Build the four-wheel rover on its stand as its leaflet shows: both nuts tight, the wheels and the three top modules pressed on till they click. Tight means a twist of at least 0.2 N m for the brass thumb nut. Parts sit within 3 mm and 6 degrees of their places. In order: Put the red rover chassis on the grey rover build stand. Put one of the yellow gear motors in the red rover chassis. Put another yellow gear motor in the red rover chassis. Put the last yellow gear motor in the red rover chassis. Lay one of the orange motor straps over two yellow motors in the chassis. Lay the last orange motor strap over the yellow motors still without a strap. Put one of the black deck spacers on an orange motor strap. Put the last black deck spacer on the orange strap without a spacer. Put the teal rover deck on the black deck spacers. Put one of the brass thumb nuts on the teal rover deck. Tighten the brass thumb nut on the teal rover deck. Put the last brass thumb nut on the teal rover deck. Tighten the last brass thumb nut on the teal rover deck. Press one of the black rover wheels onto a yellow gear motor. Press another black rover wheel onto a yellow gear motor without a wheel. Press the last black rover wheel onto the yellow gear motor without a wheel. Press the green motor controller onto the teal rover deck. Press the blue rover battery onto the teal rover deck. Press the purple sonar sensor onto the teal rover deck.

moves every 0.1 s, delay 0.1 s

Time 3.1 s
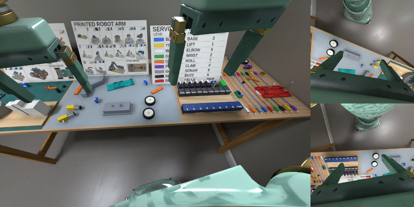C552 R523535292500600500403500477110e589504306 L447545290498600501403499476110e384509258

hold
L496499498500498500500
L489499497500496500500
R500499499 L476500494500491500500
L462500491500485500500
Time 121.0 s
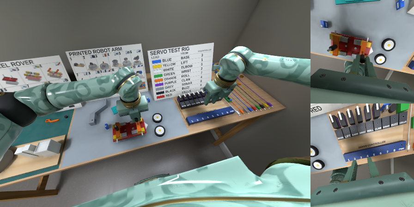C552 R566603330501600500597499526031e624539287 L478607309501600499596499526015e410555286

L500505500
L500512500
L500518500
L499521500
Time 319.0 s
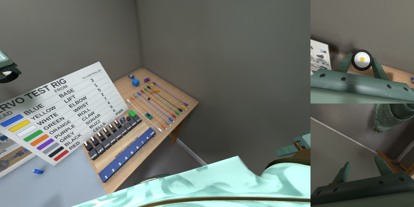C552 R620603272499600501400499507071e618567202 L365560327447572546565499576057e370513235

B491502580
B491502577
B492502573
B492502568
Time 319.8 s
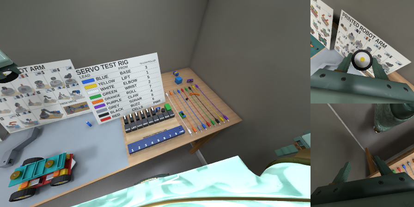C552 R620603272499600501400499507071e618567202 L365560327447572546565499576057e370513235

B496501532
B497501523
B498501514
hold
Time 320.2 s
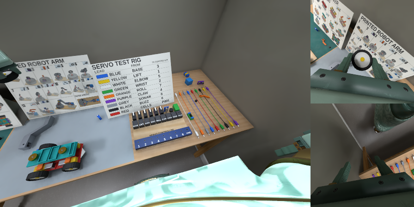C552 R620603272499600501400499507071e618567202 L365560327447572546565499576057e370513235

hold
hold
hold
hold
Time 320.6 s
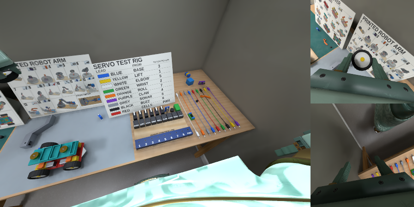C552 R620603272499600501400499507071e618567202 L365560327447572545565499576057e370513235

L504504497497502497500
L510511494494504493500
L518520489489507487500e496510498
L525528484483510482500e496513501
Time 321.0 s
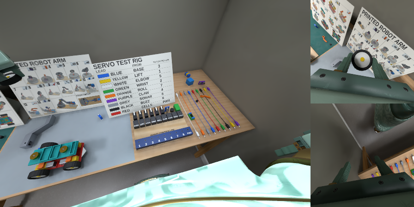C552 R620603272499600501400499507071e617567202 L369564324457580541569499572057e369515234

L529532481479511480500
L531534480477512479500
L533533480475513479500
L533532479474513480500
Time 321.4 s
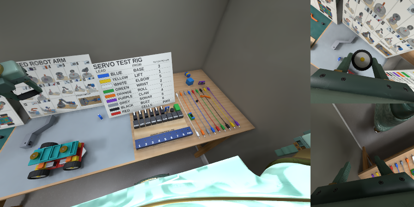C552 R620603272499600501400499507071e618567202 L381578316489598516580499559057e369518239

L532531478473513482500
L531530478473513483500
L530528477472512485500
L529527476471512487500
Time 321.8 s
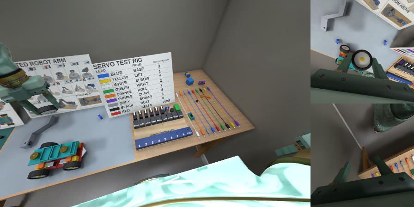C552 R620603272499600501400499507071e618567202 L394591307513596476590499544057e374521252

L528527476471513488500e521519540
L526526479472512489500e523524539
L520525482477510492500e520528532
L514525486483507495500e517528525
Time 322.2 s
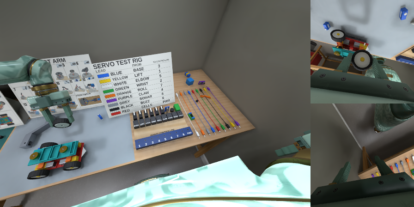C552 R620603272500600501400499507071e618567201 L405602298519576438596499528057e383530267

L507533491490504497500
L502540496496502499500
L500541498
L500535499
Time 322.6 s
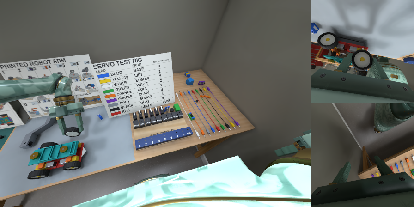C552 R620603272499600501400499507071e618567201 L407618296518569430597499524057e388542273

L500525500
L501515501
L501507500
L500502500
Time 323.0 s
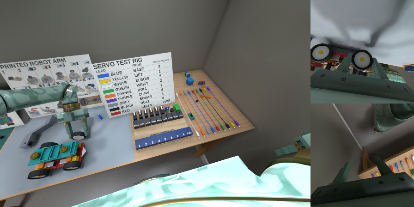C552 R620603272499600501400499507071e618567201 L407626296518570431597499524057e389547274

hold
hold
L500499497
L500499494
L501499493
